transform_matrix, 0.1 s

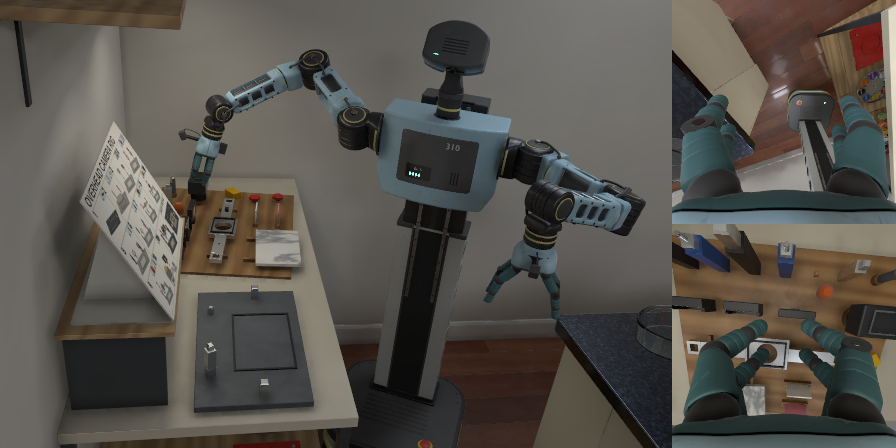R 92 -699 181, 12 -24 -96, -90 -44 0, 34, tips 19 -25 131, 19 25 131, -19 25 131, -19 -25 131. L 517 265 284, 0 0 -100, 0 -100 0, 112, tips 19 66 131, 19 -66 131, -19 -66 131, -19 66 131. Base. Camera 1672 181 978, -86 -24 -46, -31 95 9
right matrix: 0.425 -0.897 0.122 0.092 -0.864 -0.443 -0.241 -0.699 0.271 -0.003 -0.963 0.181; gripper: 0.034; thumb: 0.019 -0.025 0.131; index: 0.019 0.025 0.131; middle: -0.019 0.025 0.131; ring: -0.019 -0.025 0.131
left matrix: 1.000 0.000 -0.002 0.517 0.000 -1.000 0.000 0.265 -0.002 0.000 -1.000 0.284; gripper: 0.112; thumb: 0.019 0.066 0.131; index: 0.019 -0.066 0.131; middle: -0.019 -0.066 0.131; ring: -0.019 0.066 0.131
base: 0.000 0.000 0.000

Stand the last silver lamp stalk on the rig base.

right matrix: 0.395 -0.912 0.111 0.063 -0.877 -0.411 -0.248 -0.748 0.271 0.000 -0.962 0.178; gripper: 0.032; thumb: 0.019 -0.024 0.131; ring: -0.019 -0.024 0.131
left matrix: 1.000 0.000 -0.003 0.517 0.000 -1.000 0.000 0.265 -0.003 0.000 -1.000 0.284
